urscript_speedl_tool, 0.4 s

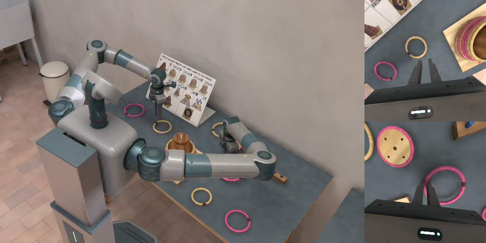R 281 1374 1237, 0 100 1, 35 1 -94, 12. L -82 1273 1461, 0 100 0, 40 -1 -92, 22. Base. Camera 1410, 3 67 74, 100 -4 0

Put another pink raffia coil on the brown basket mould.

speedl(in_tool([-0.053, -0.042, -0.199, 0.00, 0.01, 1.31]), a=5) # right
rq_move(255) # right
speedl(in_tool([-0.045, -0.260, 0.077, 0.01, -0.01, 0.12]), a=5) # left
rq_move(212) # left
set_base([0.000, 0.000, 0.000])
